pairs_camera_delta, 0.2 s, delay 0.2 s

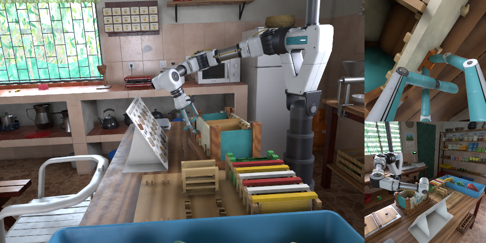R 79 45 1334, 47 83 30, -86 50 -4, 42, tips 0 53 154, 12 9 200, -12 8 200. Base. Camera 496, -4 -96 -26

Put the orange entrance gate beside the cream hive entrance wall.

position x=+0 y=+17 z=+4 rotation rx=+0.0 ry=+0.0 rz=+0.0 grip=-15 thumb thumb_x=+0 thumb_y=+0 thumb_z=+0 index index_x=-10 index_y=-3 index_z=-3 middle middle_x=+10 middle_y=-3 middle_z=-3 | base forward=+0 left=+0 turn_left=+0.0
